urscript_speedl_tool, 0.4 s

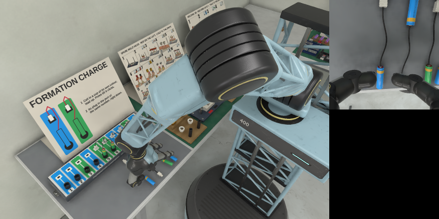R -67 879 525, 11 99 13, 62 -17 76, 23, tips 0 -24 157, 30 124 157, 0 22 160, -30 125 157. Base. Camera 915, 0 70 71, 100 -1 0

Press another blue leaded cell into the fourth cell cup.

speedl(in_tool([-0.001, -0.004, 0.016, 0.00, 0.00, 0.01]), a=5)
rq_move(221)
set_thumb([0.000, 0.002, 0.000])
set_index([0.000, 0.000, 0.000])
set_middle([0.000, -0.003, 0.000])
set_ring([0.000, 0.000, 0.000])
set_base([0.000, 0.000, 0.000])
